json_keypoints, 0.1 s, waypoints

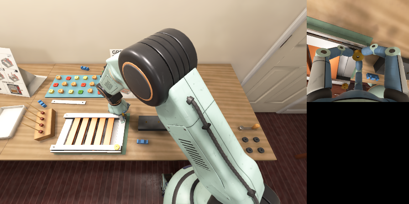R 363 389 46, 0 0 -100, -21 -98 0, 26, tips 0 -21 132, 20 7 132, -16 13 131. Base. Head 0 57. Camera 38 210 696, 54 0 -84, 0 -100 0
{"arm": {"points": [363.2, 388.8, 165.6, 367.7, 411.5, 45.7, 358.1, 366.7, 45.6], "thumb": [0.0, -20.6, 131.6], "index": [20.2, 6.6, 131.9], "middle": [-16.4, 13.0, 131.5]}, "base": [0.0, 0.0, 0.000], "head": [0.001, 1.002]}

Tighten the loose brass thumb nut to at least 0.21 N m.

{"arm": {"points": [362.4, 388.3, 171.2, 367.7, 415.2, 51.2, 356.4, 361.4, 51.2], "thumb": [0.0, -25.6, 132.0], "index": [22.7, 11.6, 132.3], "middle": [-21.4, 13.5, 131.9]}, "base": [-0.3, 0.2, 0.000], "head": [0.007, 0.998]}
